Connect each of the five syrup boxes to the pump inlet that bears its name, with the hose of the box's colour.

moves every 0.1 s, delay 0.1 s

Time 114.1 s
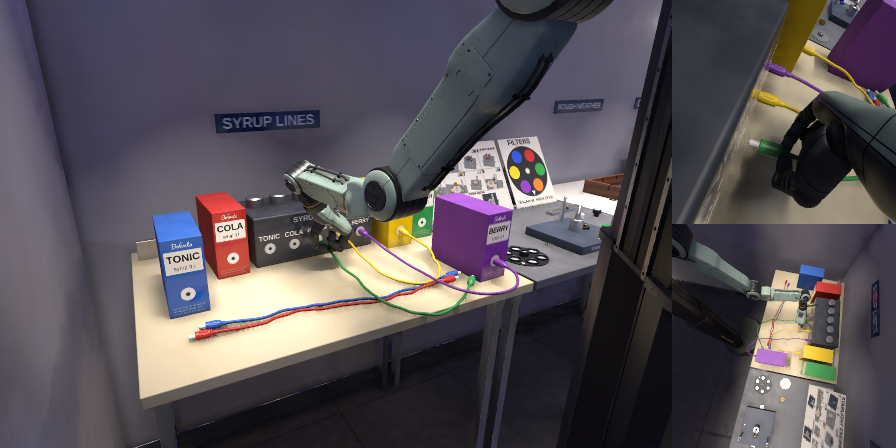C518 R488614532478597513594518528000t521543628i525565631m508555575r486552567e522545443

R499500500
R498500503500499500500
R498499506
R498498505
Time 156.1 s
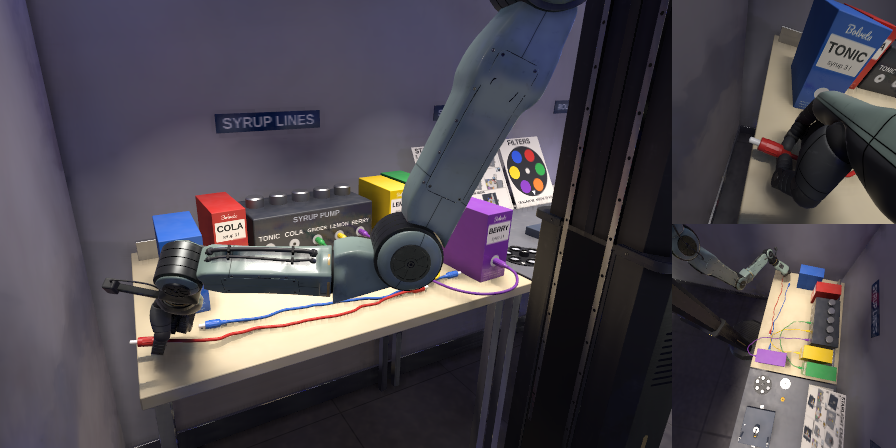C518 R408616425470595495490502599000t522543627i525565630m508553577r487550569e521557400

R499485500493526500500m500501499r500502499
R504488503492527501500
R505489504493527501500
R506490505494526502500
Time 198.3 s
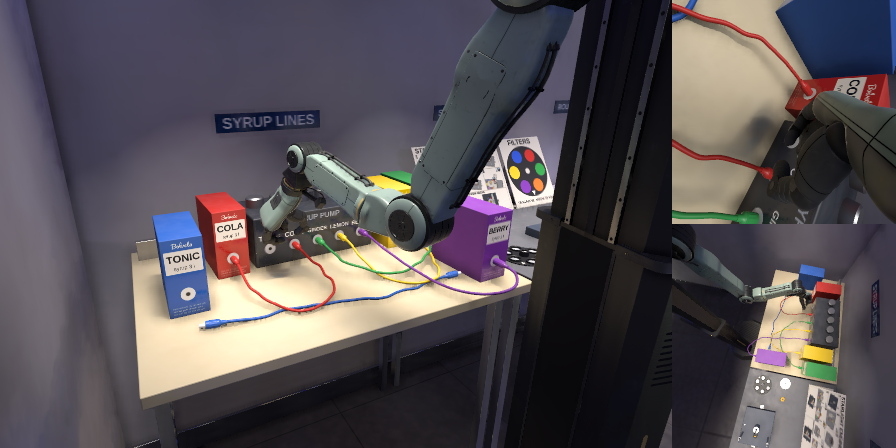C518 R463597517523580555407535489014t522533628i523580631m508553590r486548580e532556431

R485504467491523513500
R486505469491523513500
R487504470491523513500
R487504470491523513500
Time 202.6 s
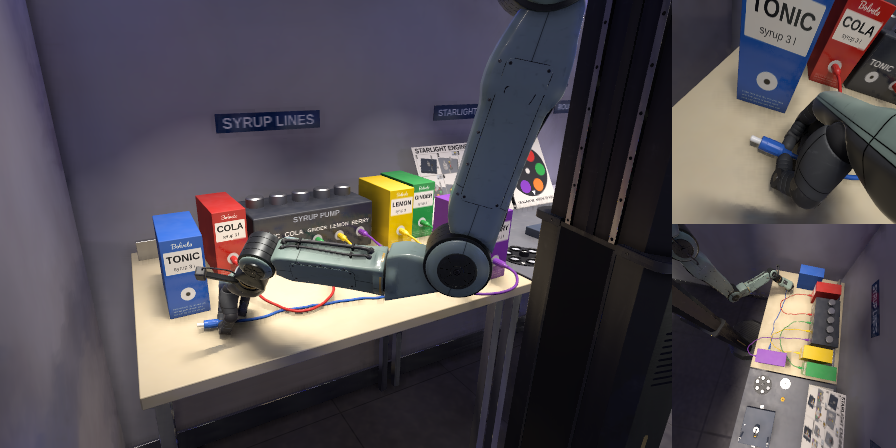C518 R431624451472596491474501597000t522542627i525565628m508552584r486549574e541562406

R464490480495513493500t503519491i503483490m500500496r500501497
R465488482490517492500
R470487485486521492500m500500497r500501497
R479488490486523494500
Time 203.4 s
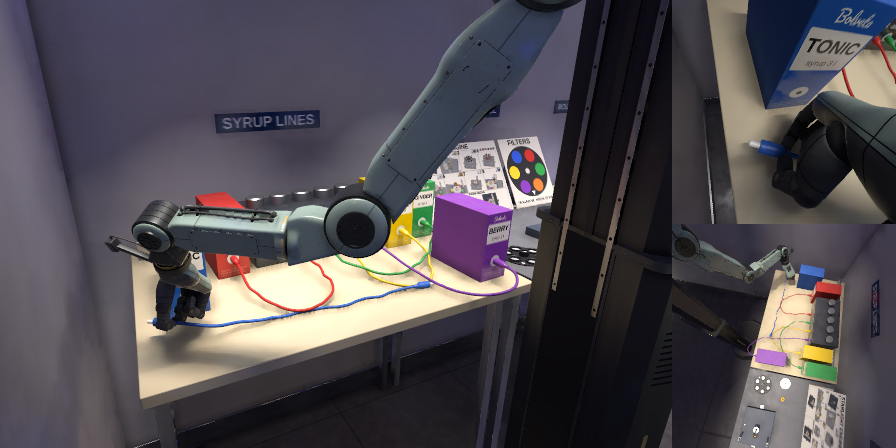C518 R410616439477594477531530590000t521543628i526565630m508553577r486551568e503547410

R506495503490526502500
R507496504491526503500
R507495504492526504500
R508496505493526504500t504518491i503483490m500501499r500501500
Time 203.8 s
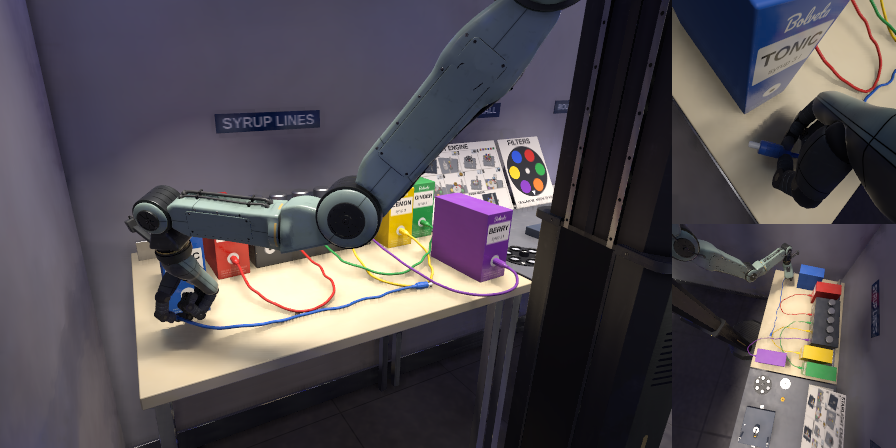C518 R412613439463590475562544565000t521543628i526565630m508553576r486551567e501545413

R509498506495527504500t503514494i502487493m500501498r500501499
R510499506496527504500t503511496i502490495
R510499506496525504500t503511495i502489495
R508498506497519503500t503510496i501491496
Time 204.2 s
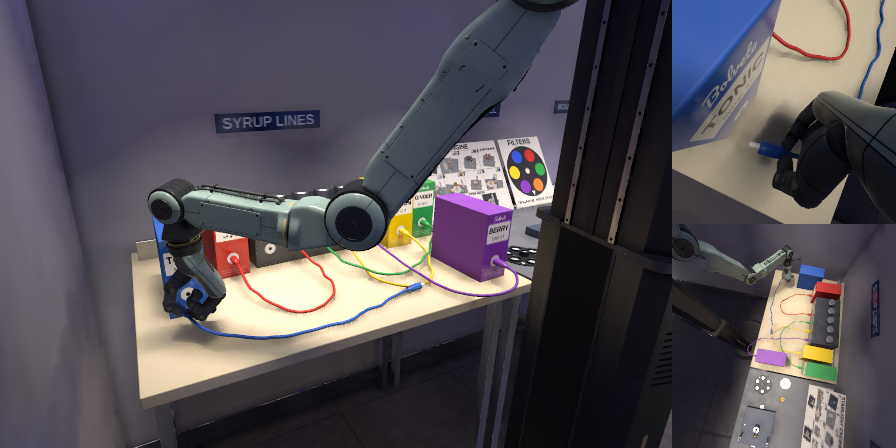C518 R415612442449585486579553531000t520543628i526565630m508554575r486552566e505547415

R506499504498513502500m500500501r500500501
R503500502499507502500
Ri501490495
hold
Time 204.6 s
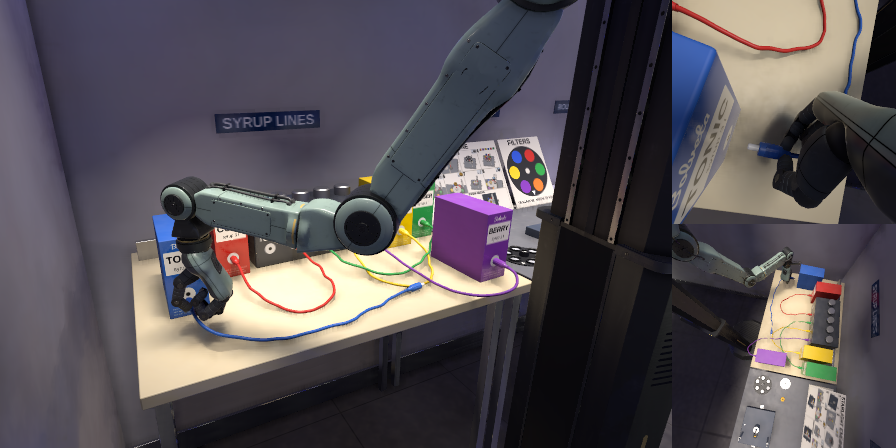C518 R418611445443582495581557511000t520542629i525565631m508554575r486552567e508549415

hold
hold
hold
R499501505
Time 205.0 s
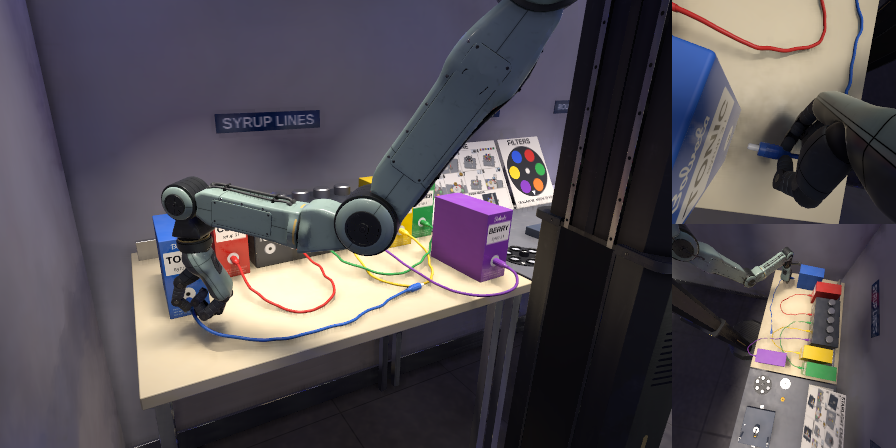C518 R418611445443582495581557511000t520542629i525565631m508554575r486552567e508549415

R498503509501501500500
R498503510502501501500
R498502508
R498501505501500500500
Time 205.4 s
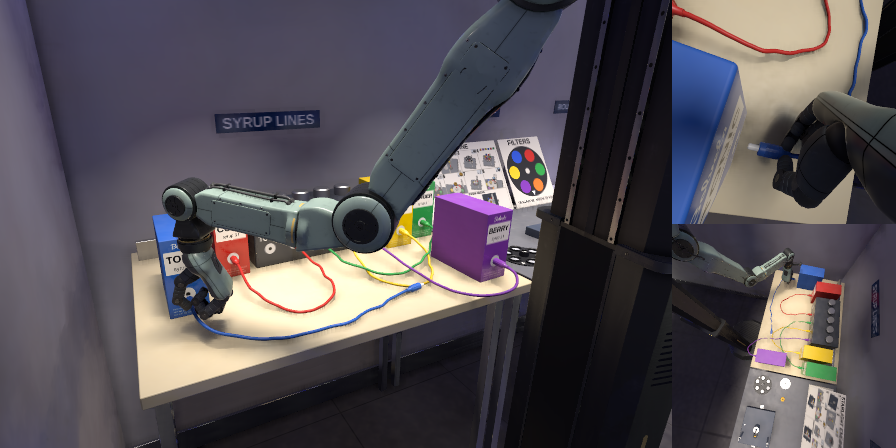C518 R417612448442582497581558511000t520542629i525565631m508554575r486552567e508549416

hold
hold
hold
hold
R499500502500501500500
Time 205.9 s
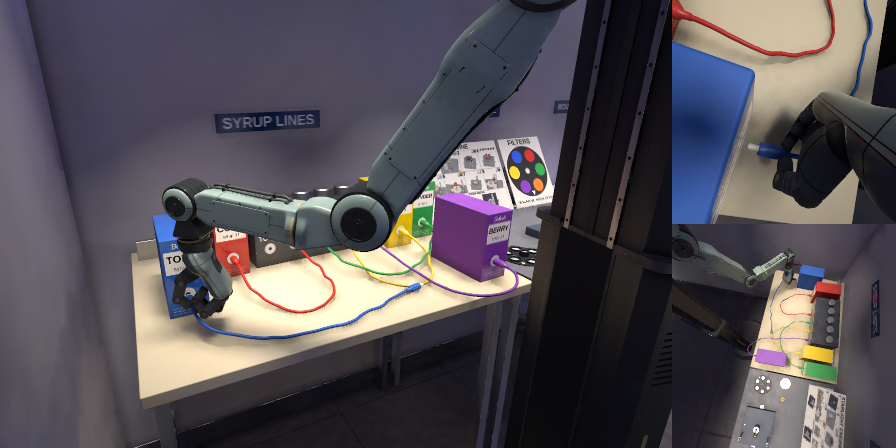C518 R416612449442582498581557512000t520542629i525565631m508554575r486552567e507548417

R498500504499501500500
R498500504
R499500503
R499499503
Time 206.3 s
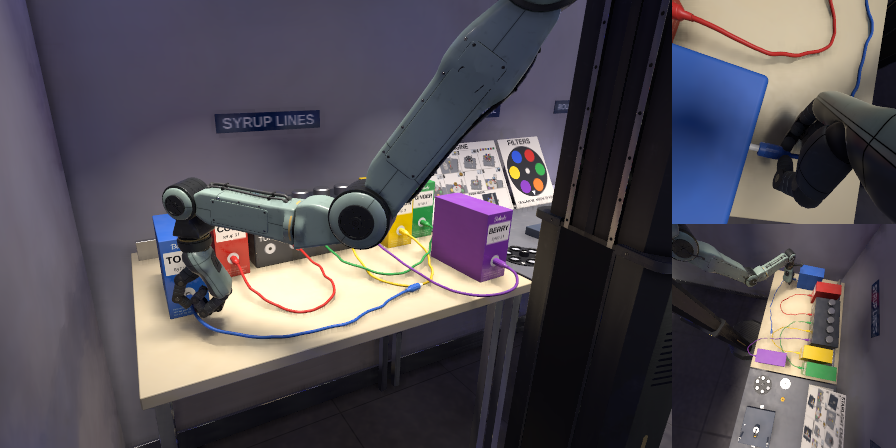C518 R416613450442582497581558511000t520542629i525565631m508554575r486552567e506547418

R498499504
hold
hold
hold
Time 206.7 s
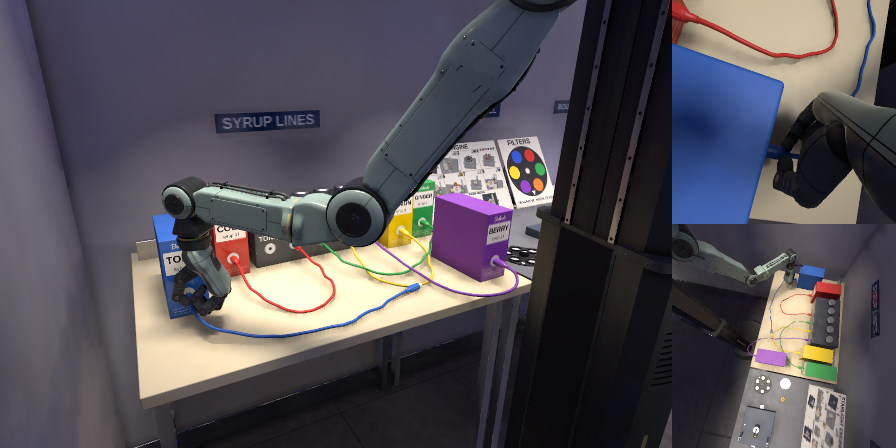C518 R415613452442582497581558511000t520542629i525565631m508554575r486552567e505547418

R500500501505504501500
R500500501510506501500
R499499501507504501500
R500499501t505513494i503488493
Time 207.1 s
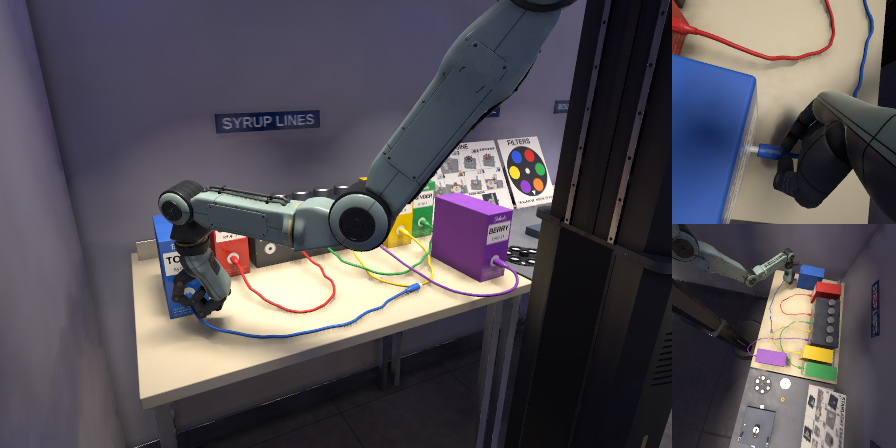C518 R415613452442581508581558512000t519542629i525565631m508554575r486552567e506548416

Rt505515493i503486492
Rt505517491i503485490
R500499501t506520489i504482488
R499499501501501500500t506522488i504481487
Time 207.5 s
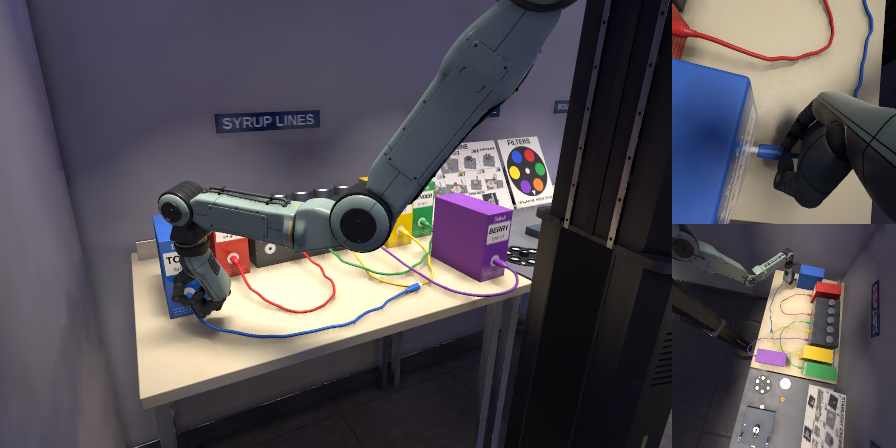C518 R415613452441581508581558511000t519543629i525564631m508554575r486552567e506548416

R499499502
R498499504
R497499506
R497498506
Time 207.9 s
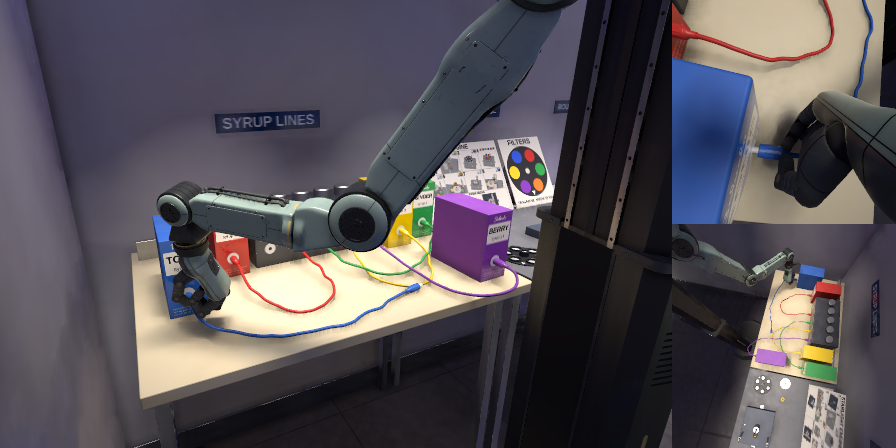C518 R414613453442581509581557511000t518543629i525565631m508554575r486552567e506548416

R497497506
R496497508
R495497509
R495497508
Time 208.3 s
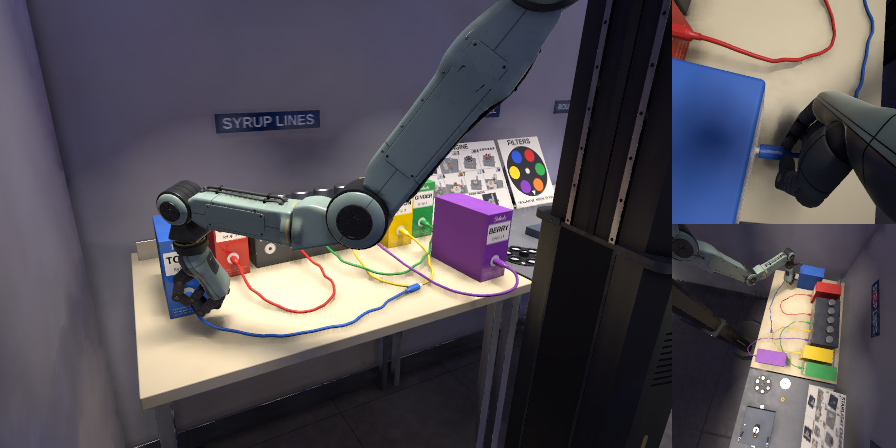C518 R414613454442581509581557511000t517544628i525565631m508554575r486552567e505547417

hold
R499498502
R500499499
R501499498
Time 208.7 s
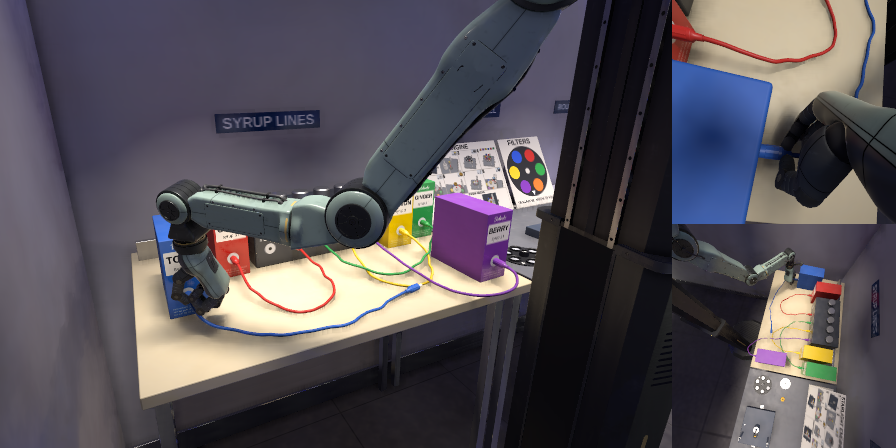C518 R414612455442581509581557511000t518544629i525565631m508554575r486552567e505547417

R502499497
hold
hold
Rt506520488
R502500497t505514492i502488491m500499503r500498503
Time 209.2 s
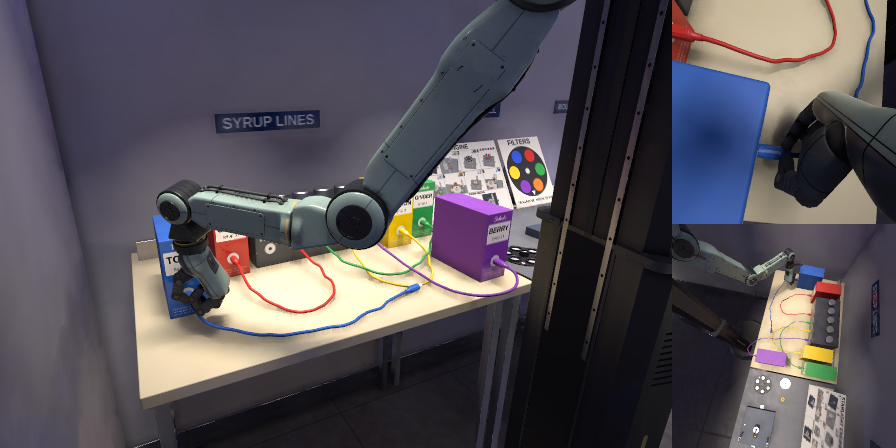C518 R414612454442581509581557511000t518544629i525565631m508554575r486552567e505547417

Rt504500497i500503497m500498509r500499506
Rt503491501i498513499m500499508r500497509
R501499499t502489502i495515500m500499509r500499507
R501499501t501489503i496512501m499500507r500499508
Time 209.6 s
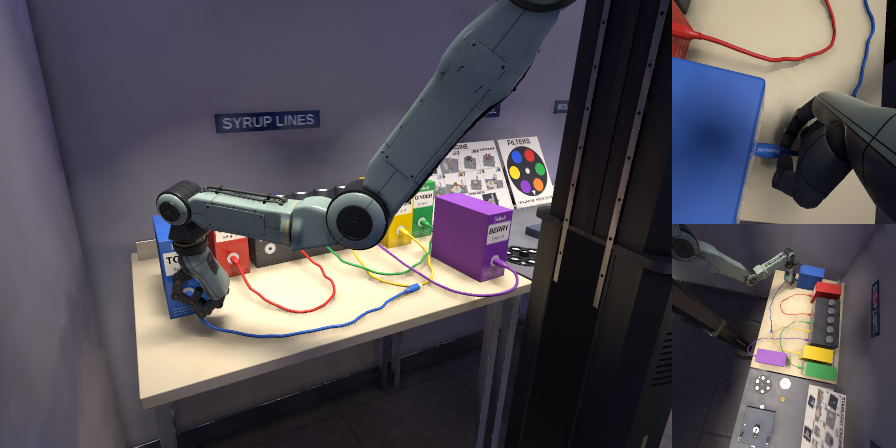C518 R414612454442581509581557511000t521541628i526569629m508552583r486550573e505547416

Rt500496500i498504501r500499507
Rt500500499r500499503
Ri500499500r500500499
hold
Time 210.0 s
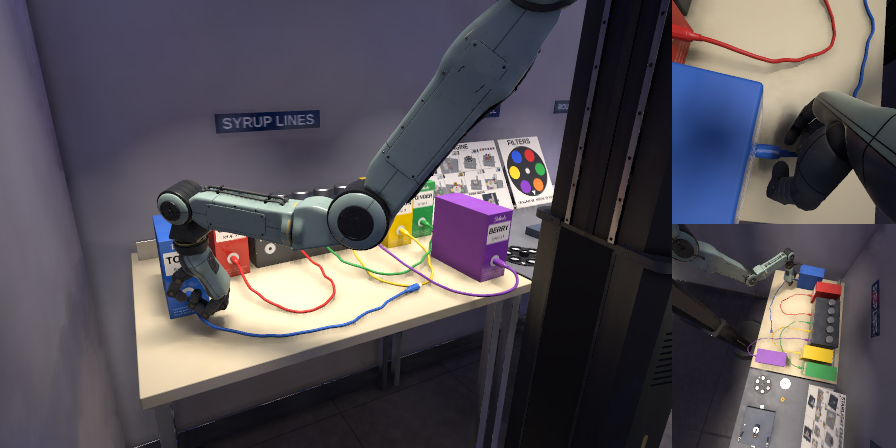C518 R414612454441581509581558511015t522532629i523580631m508552590r486548582e505547416

R501498499
R505492499
R510484500500499500500
R515472499502494498500
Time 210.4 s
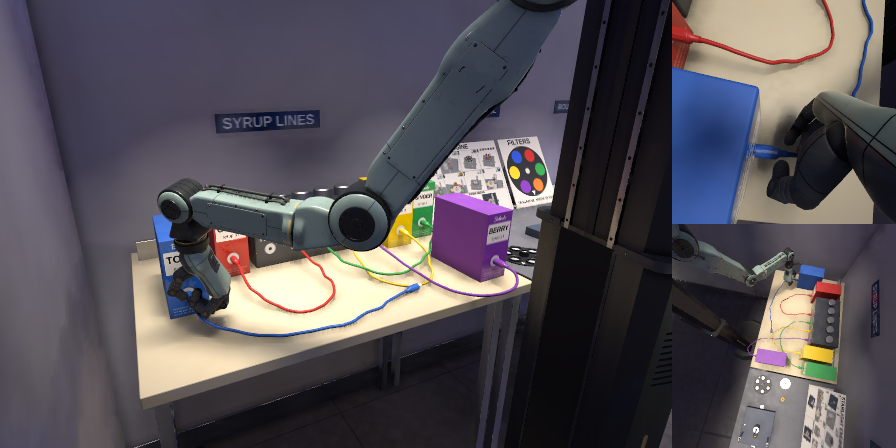C518 R415611454441581509581558511014t522533629i523580631m507552590r486549580e506548416

R521464498503488495500
R534472504504482493500
R547487512505479493500
R553498516506477492500
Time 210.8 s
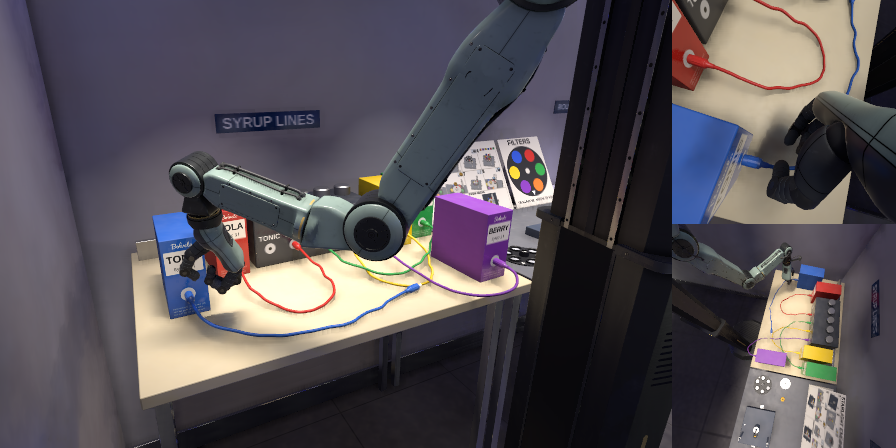C518 R426598454445584503581552528014t522533629i523580631m507552590r486549580e514552415

R553503517507476491500
R551505516508475491500
R548505516508475491500
R547504515508476490500
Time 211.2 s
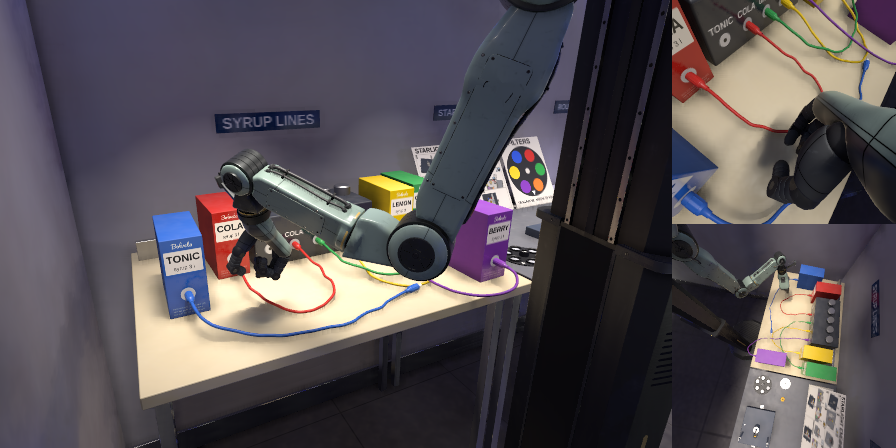C518 R449598461457590493570538561014t522533629i523580631m507552590r486549580e532560412

R546503514508476490500
R545503514508476490500
R544503515508476490500
R544503515508476489500
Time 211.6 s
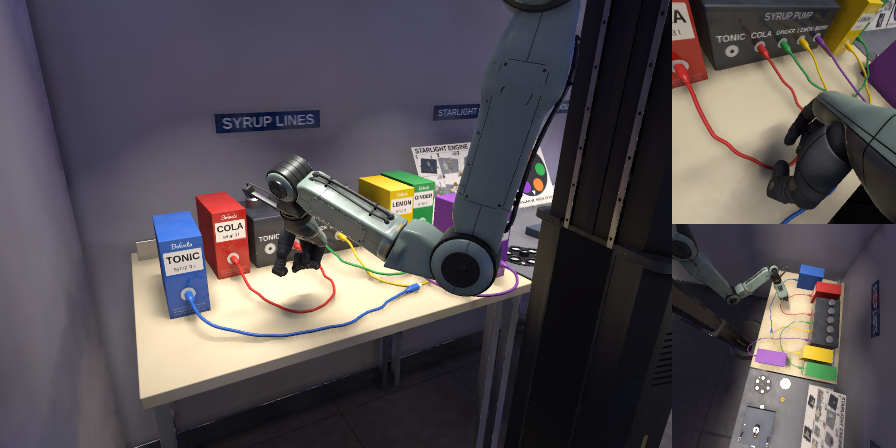C518 R471600467474596490546521586014t522533629i523580631m507552590r486549580e549563406

R543502514508477488500
R543502512507477488500
R544503512507477488500
R545503513507478488500
